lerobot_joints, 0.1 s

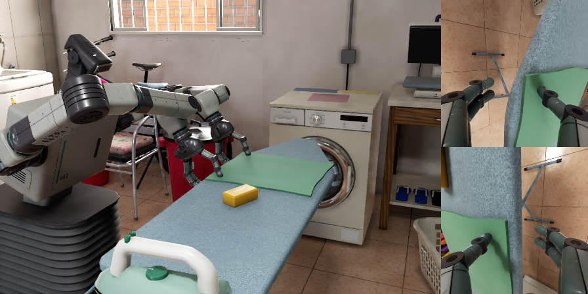R joints 143 3 -108 92 -91 71 89, 587 114 873, 53 1 -85, -85 -1 -53, 71, tips 0 -46 146, 12 42 147, -12 41 147. L joints 137 86 -104 122 -102 73 38, 590 354 873, 53 0 -85, 85 1 53, 71, tips 0 47 146, 12 -42 147, -12 -41 147. Torso joints 85. Camera 1205 -1122 1399, -40 87 -29, 91 41 -2
{"right_j1.pos": 143.4, "right_j2.pos": 2.8, "right_j3.pos": -108.2, "right_j4.pos": 92.5, "right_j5.pos": -90.8, "right_j6.pos": 71.0, "right_j7.pos": 89.4, "right_grip.pos": 56, "right_thumb_x.pos": 0.0, "right_thumb_y.pos": -46.1, "right_thumb_z.pos": 146.0, "right_index_x.pos": 11.5, "right_index_y.pos": 41.7, "right_index_z.pos": 146.7, "right_middle_x.pos": -11.5, "right_middle_y.pos": 41.4, "right_middle_z.pos": 146.5, "left_j1.pos": 137.3, "left_j2.pos": 86.4, "left_j3.pos": -104.3, "left_j4.pos": 122.2, "left_j5.pos": -101.7, "left_j6.pos": 73.0, "left_j7.pos": 38.0, "left_grip.pos": 56, "left_thumb_x.pos": 0.0, "left_thumb_y.pos": 46.9, "left_thumb_z.pos": 146.1, "left_index_x.pos": 11.5, "left_index_y.pos": -41.5, "left_index_z.pos": 146.7, "left_middle_x.pos": -11.5, "left_middle_y.pos": -41.4, "left_middle_z.pos": 146.7, "t1.pos": 85.0}

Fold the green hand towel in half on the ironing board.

{"right_j1.pos": 145.7, "right_j2.pos": 1.7, "right_j3.pos": -108.5, "right_j4.pos": 97.4, "right_j5.pos": -94.3, "right_j6.pos": 70.9, "right_j7.pos": 96.3, "right_grip.pos": 52, "right_thumb_x.pos": 0.0, "right_thumb_y.pos": -41.0, "right_thumb_z.pos": 145.1, "right_index_x.pos": 11.5, "right_index_y.pos": 41.6, "right_index_z.pos": 146.7, "right_middle_x.pos": -11.5, "right_middle_y.pos": 41.7, "right_middle_z.pos": 146.5, "left_j1.pos": 136.9, "left_j2.pos": 91.2, "left_j3.pos": -103.8, "left_j4.pos": 127.9, "left_j5.pos": -105.6, "left_j6.pos": 71.0, "left_j7.pos": 39.6, "left_grip.pos": 54, "left_thumb_x.pos": 0.0, "left_thumb_y.pos": 42.8, "left_thumb_z.pos": 146.1, "left_index_x.pos": 11.5, "left_index_y.pos": -41.9, "left_index_z.pos": 146.7, "left_middle_x.pos": -11.5, "left_middle_y.pos": -41.7, "left_middle_z.pos": 146.7, "t1.pos": 84.9}
